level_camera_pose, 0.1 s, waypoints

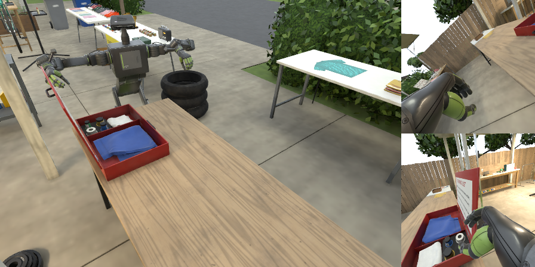R -800 602 1346, 76 63 -14, -2 -19 -98, 44, tips 15 17 124, 24 76 126, 6 76 125, -10 40 66, -22 39 59. L -110 684 1822, 21 94 -27, -58 34 74, 24, tips 15 -27 125, 21 -66 125, 4 -66 125, -12 -67 122, -28 -68 110. Base. Camera 890, 0 58 81, 100 0 0
R300650587576563486498481402044t500500500i500500500m500500500r500500500l500500500 L473671705521594473442534574024t500500500i500500500m500500500r500500500l500500500 B500500500

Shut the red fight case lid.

R295643582587544478482487402044t500499500i500499500m500499500r500499499 Li500500499
